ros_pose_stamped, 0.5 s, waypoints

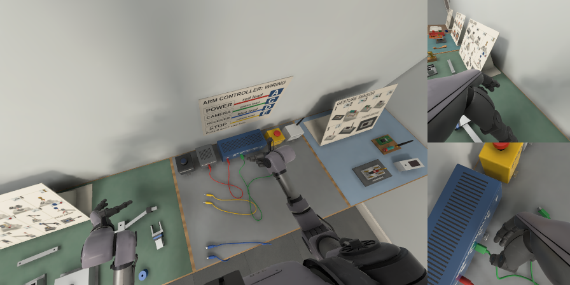R 401 -301 875, 29 74 -61, 4 -65 -76, 24, tips 14 28 124, 22 67 126, 5 68 125, -11 41 63, -27 39 56. L 367 370 993, 54 -29 -79, -29 -95 15, 96, tips 15 12 123, 26 -105 124, 5 -106 125, -16 -106 122, -40 -102 103. Base. Head -18 65. Camera 218 -19 1656, 40 -13 -91, -31 -95 0
right_pose: {position: {x: 0.4008, y: -0.3007, z: 0.8747}, orientation: {x: -0.897, y: 0.044, z: -0.141, w: 0.417}}
right_gripper: {position: 0.0243}
right_thumb: {thumb_x: 0.0144, thumb_y: 0.0280, thumb_z: 0.1243}
right_index: {index_x: 0.0222, index_y: 0.0668, index_z: 0.1255}
right_middle: {middle_x: 0.0050, middle_y: 0.0677, middle_z: 0.1252}
right_ring: {ring_x: -0.0114, ring_y: 0.0408, ring_z: 0.0633}
right_little: {little_x: -0.0274, little_y: 0.0388, little_z: 0.0562}
left_pose: {position: {x: 0.3671, y: 0.3695, z: 0.9929}, orientation: {x: 0.940, y: -0.115, z: 0.301, w: 0.116}}
left_gripper: {position: 0.0960}
left_thumb: {thumb_x: 0.0150, thumb_y: 0.0120, thumb_z: 0.1231}
left_index: {index_x: 0.0259, index_y: -0.1054, index_z: 0.1244}
left_middle: {middle_x: 0.0050, middle_y: -0.1062, middle_z: 0.1253}
left_ring: {ring_x: -0.0161, ring_y: -0.1063, ring_z: 0.1217}
left_little: {little_x: -0.0397, little_y: -0.1020, little_z: 0.1032}
base: {forward: 0.0000, left: 0.0000, turn_left: 0.000}
head: {pan: -0.314, tilt: 1.135}

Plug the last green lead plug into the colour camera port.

right_pose: {position: {x: 0.3765, y: -0.2931, z: 0.8934}, orientation: {x: -0.943, y: 0.053, z: -0.251, w: 0.214}}
right_gripper: {position: 0.0244}
right_thumb: {thumb_x: 0.0154, thumb_y: 0.0269, thumb_z: 0.1243}
right_index: {index_x: 0.0222, index_y: 0.0663, index_z: 0.1253}
right_middle: {middle_x: 0.0050, middle_y: 0.0664, middle_z: 0.1252}
right_ring: {ring_x: -0.0115, ring_y: 0.0401, ring_z: 0.0654}
right_little: {little_x: -0.0275, little_y: 0.0383, little_z: 0.0589}
left_pose: {position: {x: 0.3674, y: 0.3698, z: 0.9931}, orientation: {x: 0.940, y: -0.115, z: 0.301, w: 0.115}}
left_thumb: {thumb_x: 0.0150, thumb_y: 0.0119, thumb_z: 0.1231}
base: {forward: 0.0001, left: -0.0001, turn_left: 0.000}
